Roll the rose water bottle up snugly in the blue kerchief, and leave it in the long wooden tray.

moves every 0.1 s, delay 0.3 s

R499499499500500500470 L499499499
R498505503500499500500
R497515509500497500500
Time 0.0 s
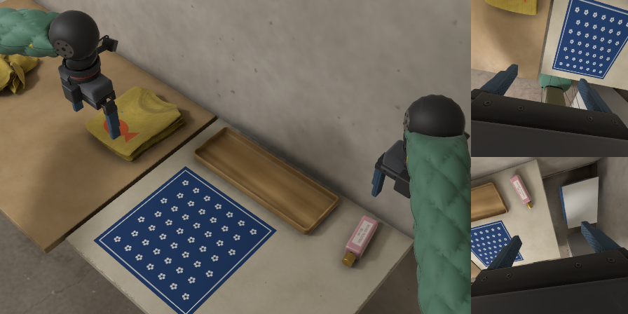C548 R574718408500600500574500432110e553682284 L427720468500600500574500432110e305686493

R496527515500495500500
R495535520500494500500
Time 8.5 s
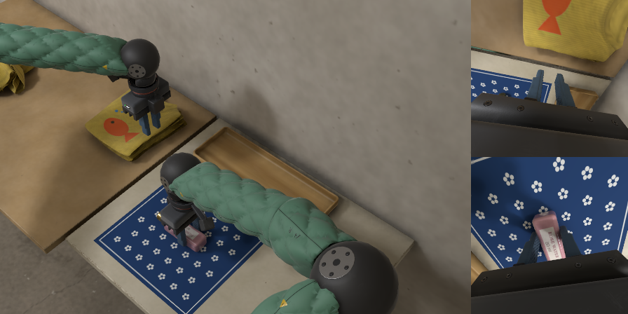C548 R472787442500600500434500425038e537679347 L447765506500600500567500574022e321695500

R501499499500500500514
hold
hold
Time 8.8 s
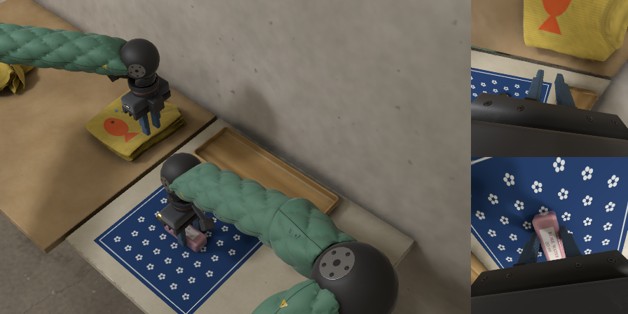C548 R472787442500600500434500425038e537679347 L447765506500600500567500574022e320695500

hold
R499495498 L502499497
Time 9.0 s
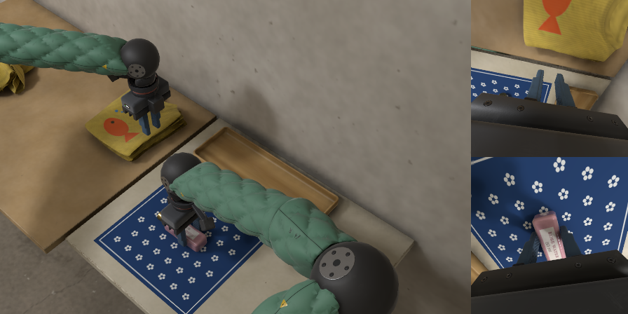C548 R472787442500600500434500425050e537679347 L447765506500600500567500574022e320695500

R499485498 L508503492
R504476499 L514507487
R518474502e504497489 L521511482e530500503
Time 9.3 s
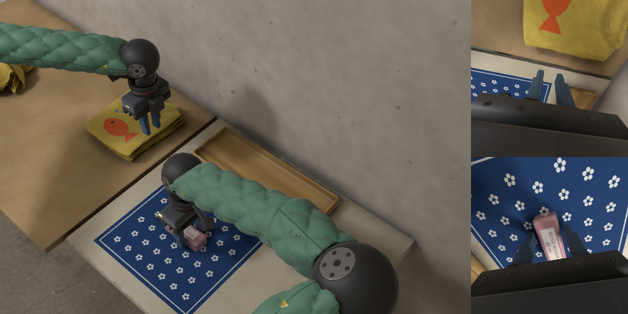C548 R472787442500600500434500425052e537679347 L447765506500600500567500574022e321695500

R534481504e508503487 L525513479
R547492505e512511486 L527515478
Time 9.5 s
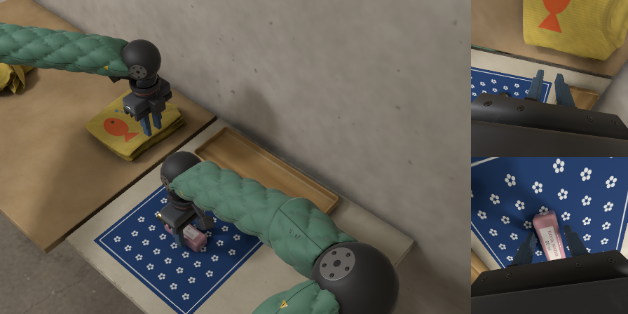C548 R472785442500600500434500425052e537678346 L448766505500600500567500574022e322695500

R553501506e513517489 L526515479
R554504507e513519491 L524514480
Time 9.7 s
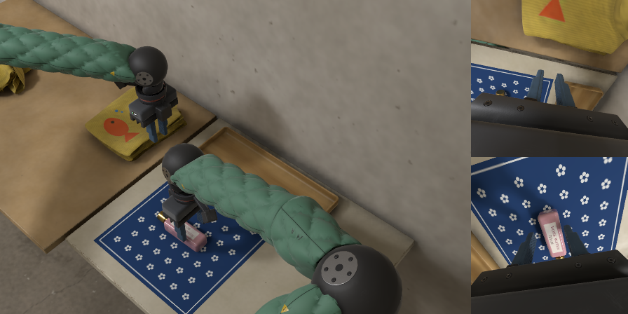C548 R475779442500600500434500425052e538676343 L452769502500600500567500574022e327695500

R552503507e511518493 L524513479
R542502505501501500500e508515496 L520510482
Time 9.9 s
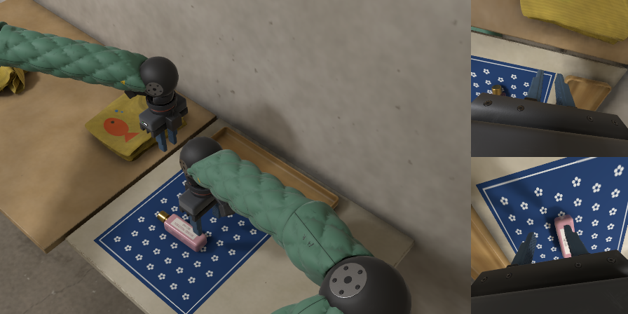C548 R485777444500600500434500425052e540677338 L458772497500600500567500574022e333695501

R532501503 L514508486
R516500501 L507503492
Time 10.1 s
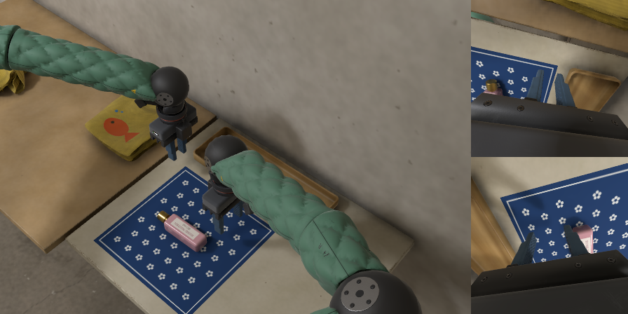C548 R497778446500600499434500425052e543680335 L464776493500600500567500574022e339695501

hold
hold
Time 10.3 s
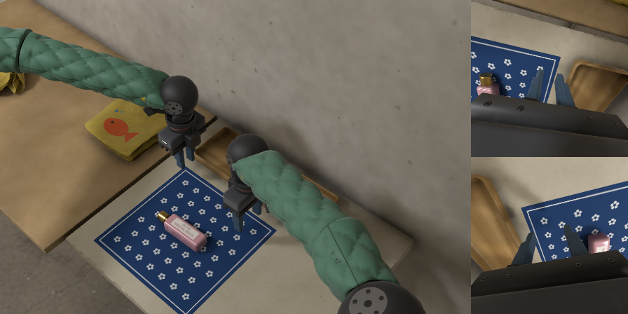C548 R507779447500600500433500426052e545683333 L469779489500600500567500574022e345696501

hold
hold
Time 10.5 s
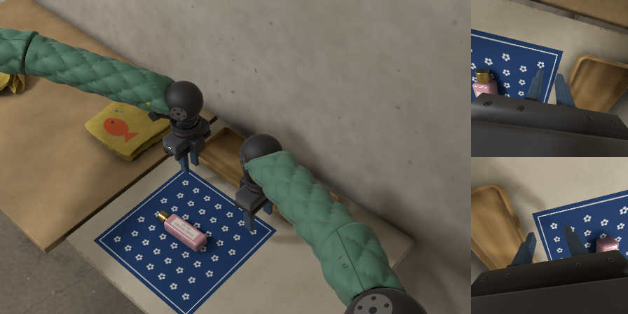C548 R511780448499600500433500426052e546684332 L471780488500600500567500575022e347696501

hold
R499499499 L499499500
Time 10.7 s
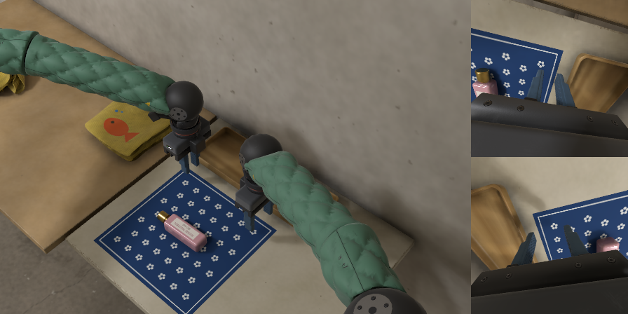C548 R511779448500600500433500426052e546684332 L470780488500600500567500574022e347696501

hold
L499498499
hold
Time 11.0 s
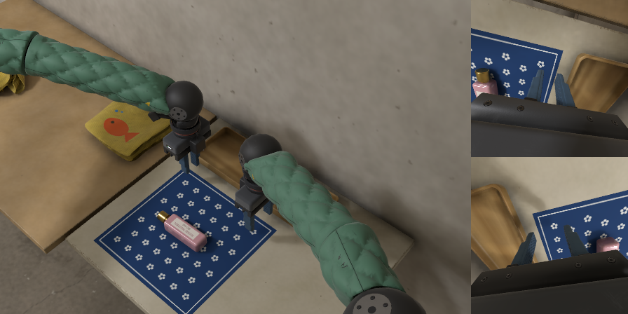C548 R511780448500600500433500426052e546684332 L471780488500600500567500574022e347696501

hold
R502509502500500500470 L499509500
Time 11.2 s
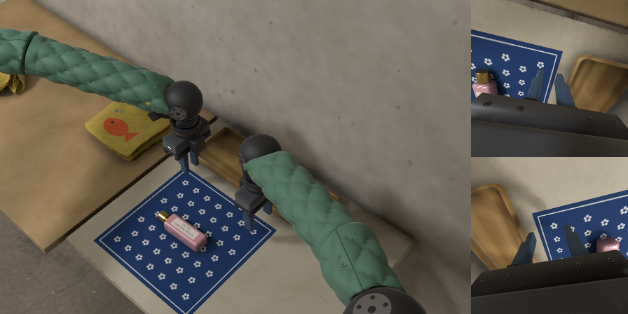C548 R511780448500600500433500426052e546684332 L470780488500600500567500574022e347696501

R503519506 L499520501
R503522506 L500522502
R503518504500499500500 L500519501
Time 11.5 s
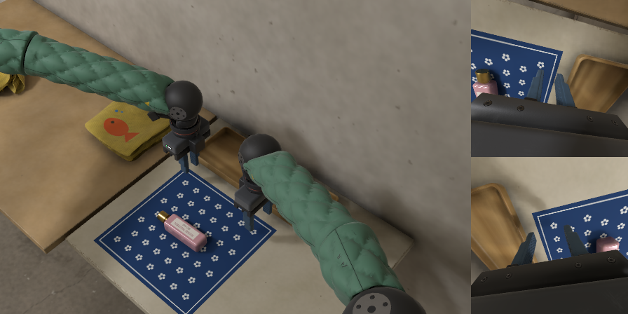C548 R511780448500600500433500426052e546684332 L470780488500600500567500574022e347696501

R502514501 L500514500
R501511500 L500510499
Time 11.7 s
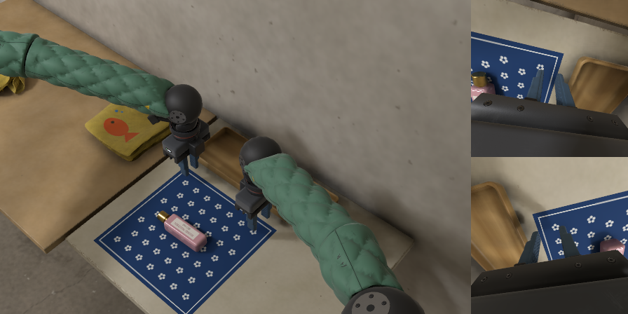C548 R511784449500600500433500426025e546686335 L470784488500600500567500574022e347698502

R500506499 L500505499
L500506499
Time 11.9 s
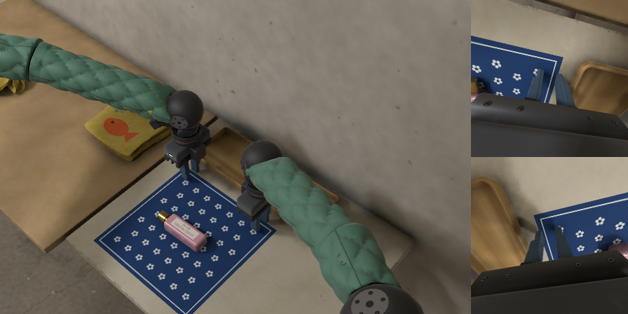C548 R512788451500600500433499425022e546689336 L470789489500600499567500574022e348700502

R501505499 Le510504500
hold
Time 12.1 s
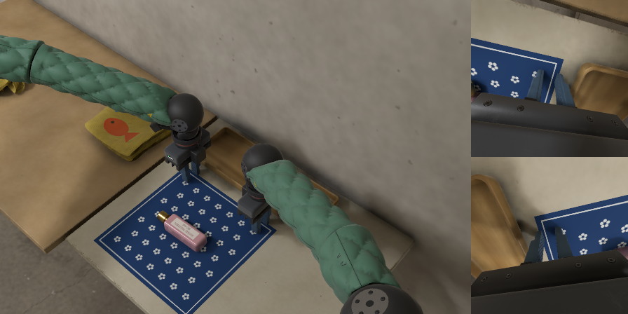C548 R512790451500600500434500425022e546690337 L470790489501600500567500574022e348701502

hold
R500503499500500500490 L500504499500500500490
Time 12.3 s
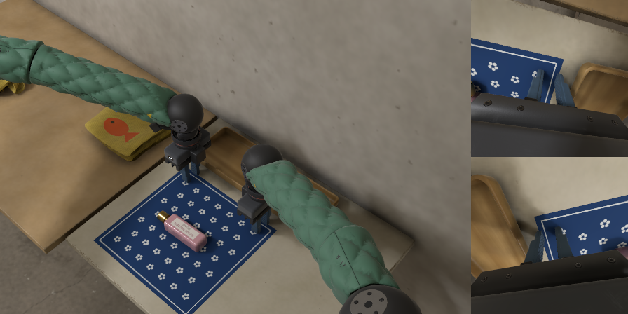C548 R512790451500600500434500425022e546690337 L470790489501600500567500574022e348702502

R500502499500500500490 L500503499500500500490
R500502499500500500490 L500503499500500500490
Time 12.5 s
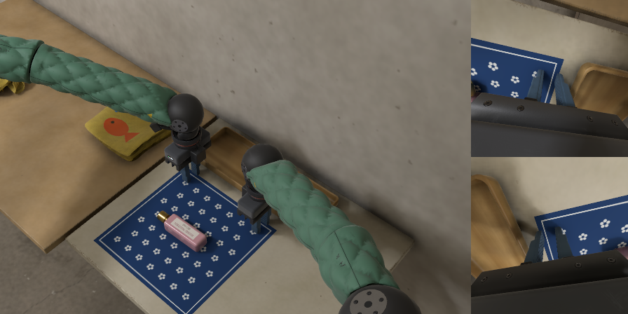C548 R512790451500600500434500425022e546690337 L470790489500600500567500574022e349701502

R500502498500500500491 L500503499500500500494
R500502498500500500494 L500503499500500500494
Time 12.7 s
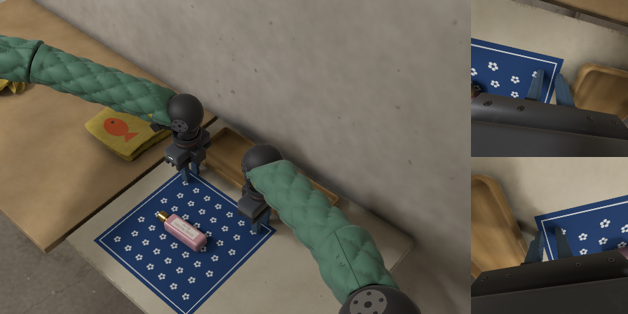C548 R512790451500600500434500425022e546690337 L470790489500600500567500574022e349701502

L500503499500500500494
R500502498500500500495
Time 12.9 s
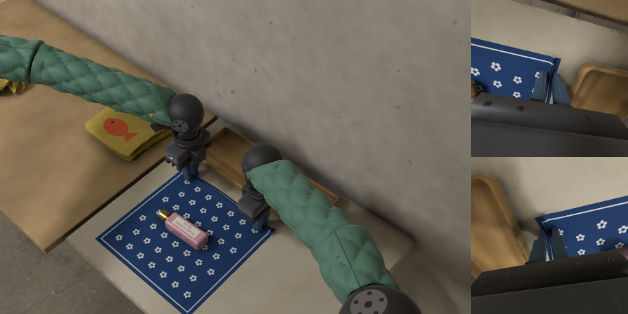C548 R512790451500600500434500425007e546690337 L470790489500600500567500574012e349701502

hold
hold
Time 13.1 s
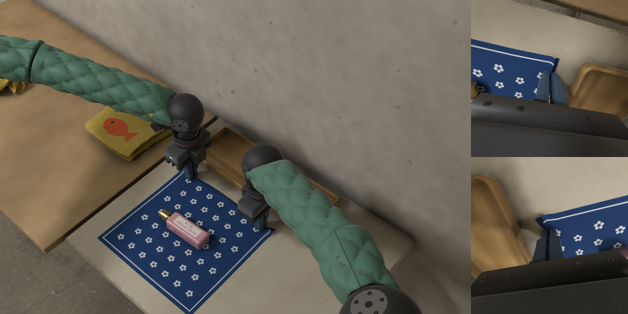C548 R512790451500600500434500425003e546690337 L470790489500600500567500574004e349701502

R498490496502500498500e498495500 L498491496502500498500
R494476493504500496500e496485494 L495477492504500497500
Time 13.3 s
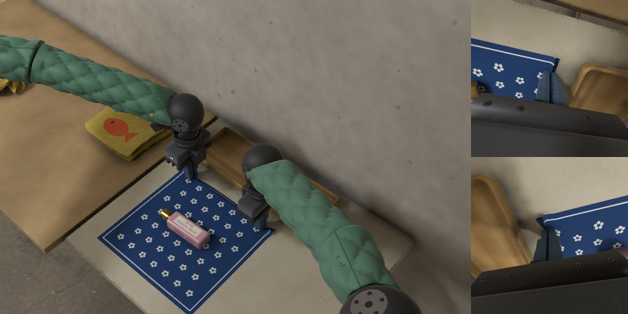C548 R512790451500600500434500425002e546690337 L470790489500600500567500574004e349701502

R489461488506500495500e495476487 L490461487506500495495
R484455482507500494500e495474482 L485454481508499493500
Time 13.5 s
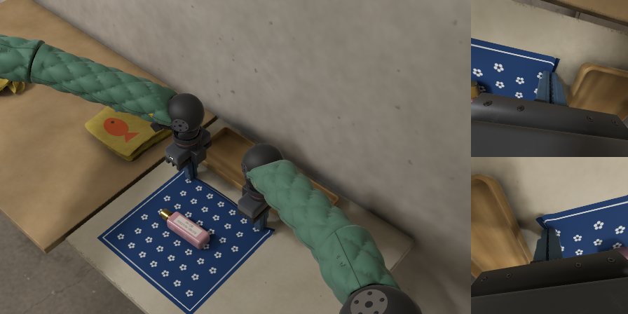C548 R512790451500600500434500425002e546690337 L470790489500600500567500574004e349701502

R479458476508500493500 L480458476508500493500
R475466472508500492500 L476465472508500493500
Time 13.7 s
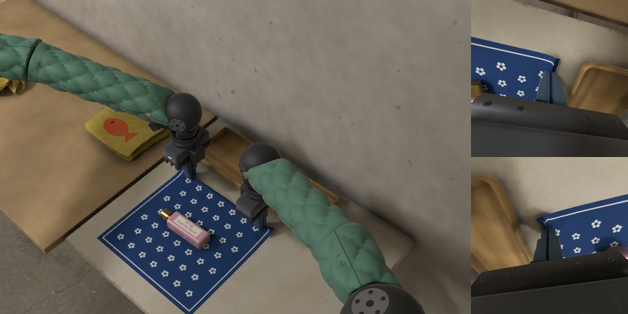C548 R511784450504600504434505425002e545682332 L469785488503600503567495574002e343696501

R473476469508500493500 L473476469508500493500e475489496
R471485467508500493500 L471485467508500493500e477492496
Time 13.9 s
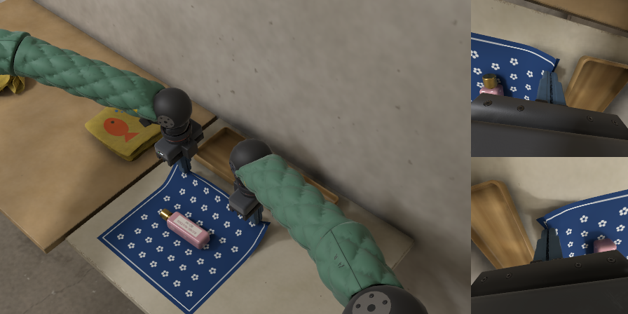C548 R508777447507599508434511426002e544679329 L467777485507599508566489574002e340693500

R471494467508500493500 L471494466508500493500e479496497
R472502468508500492500 L472502467509500492500e482501499
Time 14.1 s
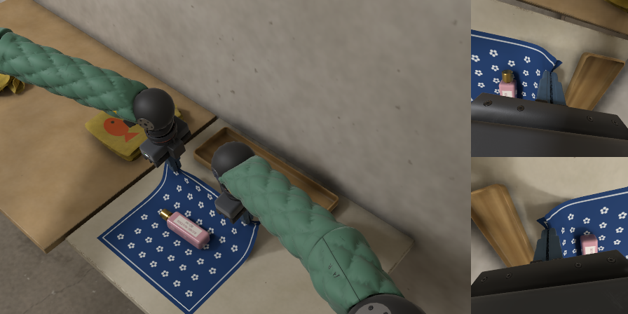C548 R503769441513598515435520427002e543673323 L461769479513598514565481573002e333690499

R475512471509500492500 L475512471509500492500e488506501
R478520476509500492500 L479520476509500492500e496510503
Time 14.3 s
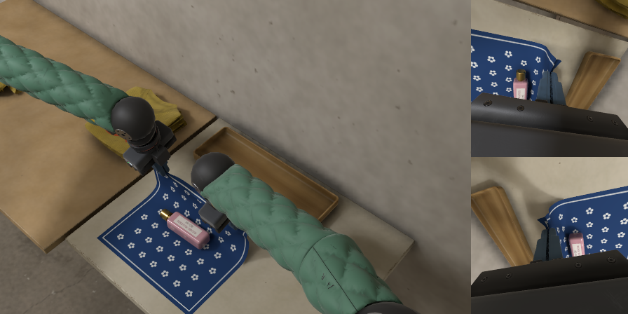C548 R495766432519596522436530429002e541666316 L454766470520596522564471571002e324687497

R483529480509500491500 L483529481510500492500e503516506
R489533486509500491500 L488533486509500492500e508520508
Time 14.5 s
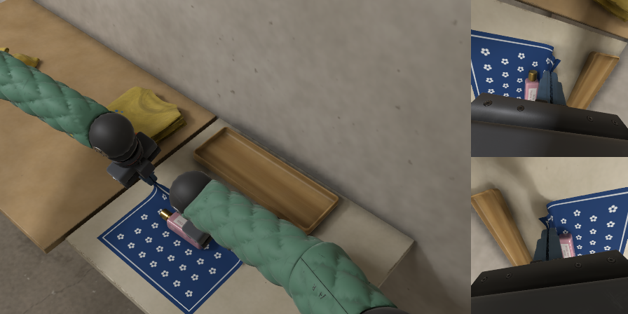C548 R489767426525593528438538431002e540664315 L448767463526592528562462569002e321687497

R495532494508500493500 L496532493508500493500e513522509
R501528501507500494500 L503528500507500494500e516522508
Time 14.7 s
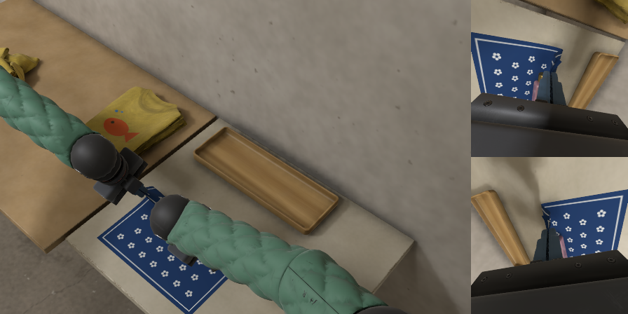C548 R485772421531589535441546434002e540664318 L443772458531588535559453566002e320690498

R507520506506500496500 L507520506505500495500e511517506
R510511509504500497500 L509511509503500497500
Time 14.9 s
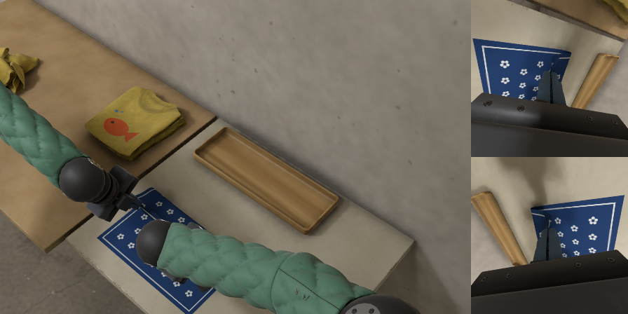C548 R483778419535585539444553436002e540666321 L441778457535585539557447563002e321692499

R509504509 L509504509
R507501506 L507501507
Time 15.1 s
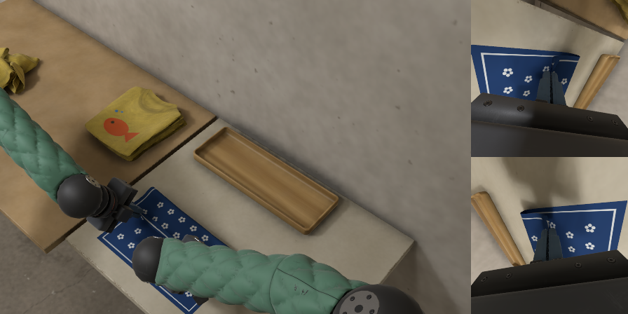C548 R484786420540581544447559440002e541672327 L442786457539581544554441560002e325698501

R504500503 L504499504
hold
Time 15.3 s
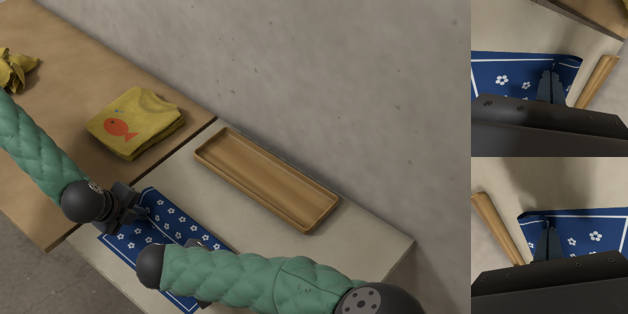C548 R486787422541579546447561441002e542673328 L444788459541579545553439559002e325699501

L500498499501500500500
hold
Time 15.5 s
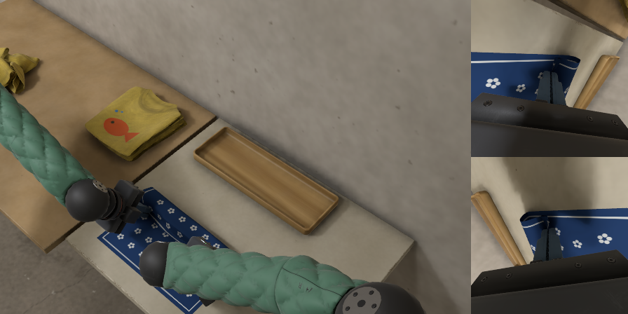C548 R487788423541579546448562441002e542674328 L446788461541579545553439559002e326699502

hold
R500499499500500500520 L500499498500500500520
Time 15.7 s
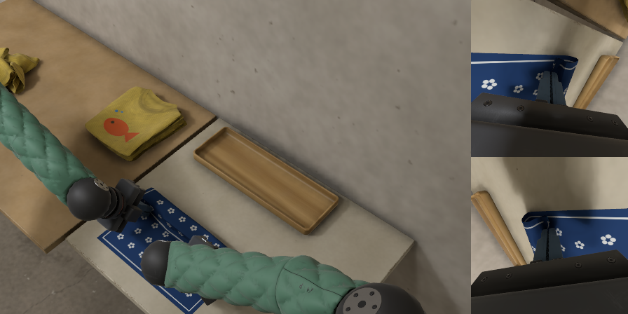C548 R487788424541579546448562441002e542674328 L446788461541579545553439559002e326700502

hold
hold
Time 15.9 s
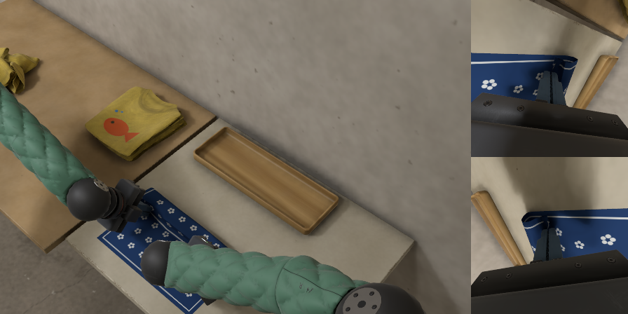C548 R487788424541579546448562441002e542674328 L446788461541579546553439559002e326699502

L499502498
hold
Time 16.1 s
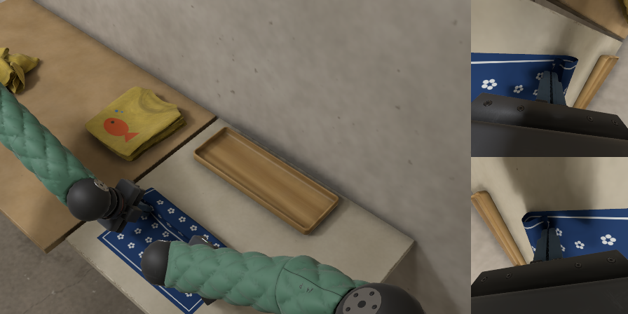C548 R487788424541579546448561441002e542674328 L446788461541579546553439559008e326699502

hold
hold
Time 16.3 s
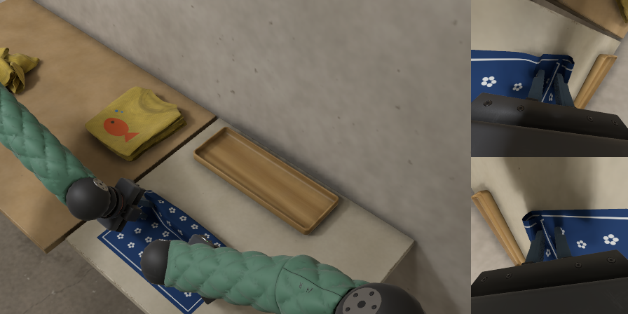C548 R487787424541579546448562441020e542673328 L446787461541579546552438559020e326699502

R501500498 L500501499
R500497498 L499498498
R496491494 L495492494
R491486489498500502500e496490494 L491487489498500502500
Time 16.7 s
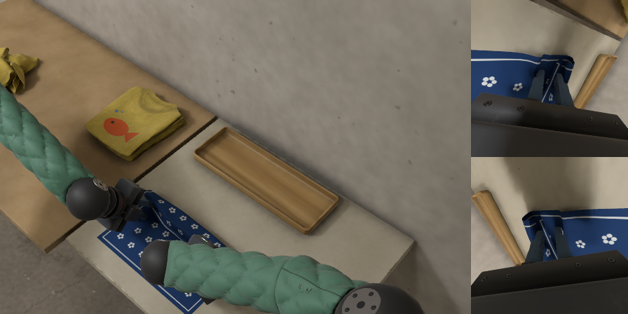C548 R487787424541579546448562441020e542674328 L446787461541579546552438559020e326699502

R487486484494500506500e496487491 L487486485494500506500e495488496
R486489483489500510500 L485489483489500510500e496486495
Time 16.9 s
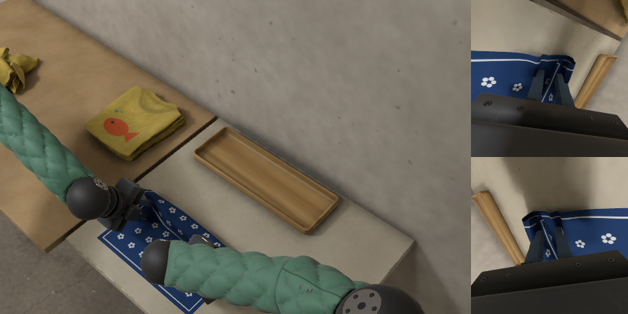C548 R488787424541579546448562441022e542673328 L446787461541579546552438559021e326699501

R486492483487500512500 L486493482487500512500e497490497
R487495483486500512500 L487495483486500512500e498493497
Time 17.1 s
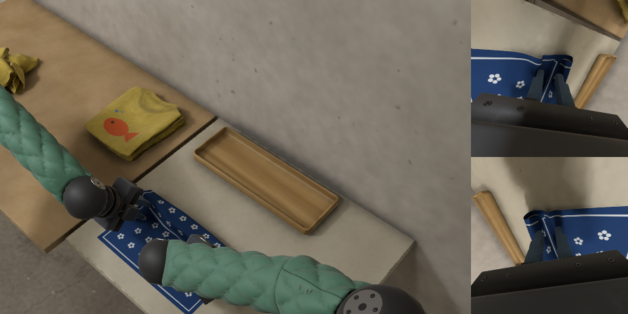C548 R485784421539581544446559440022e541669325 L443784459539581544554441560022e323696500

R487496483486500513500 L486495484486500513500
R486495484487500513500 L486494484486500513500
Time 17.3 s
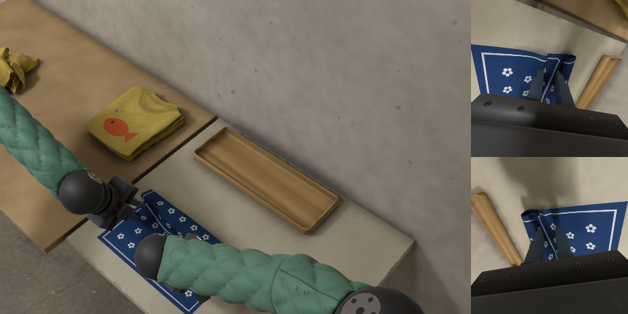C548 R483782418535586539443552436022e540668323 L441782456535585539557448564022e323694500

R485494483486500513500 L485494482486500513500
R485496482486500512500e506509498 L485497482486500512500
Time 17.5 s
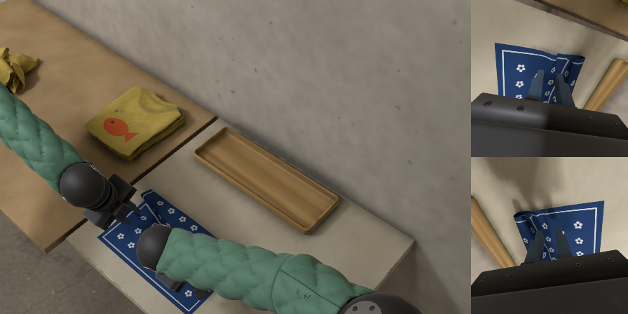C548 R480781415527592529439540431022e540666321 L438782452527592530561460568022e322692499

R485507482488500511500e507514504 L485507482488500511500e506505503
R486518483491500509500e509519509 L485517483490500509500e509509504
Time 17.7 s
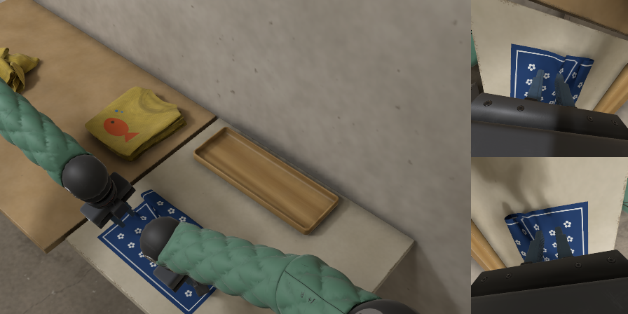C548 R477780412518596520436527428022e541667318 L435781449518596520564473572022e321691498

R490523487494500505500 L490522487494500505500
R494521492497500503500 L494521492498500502500
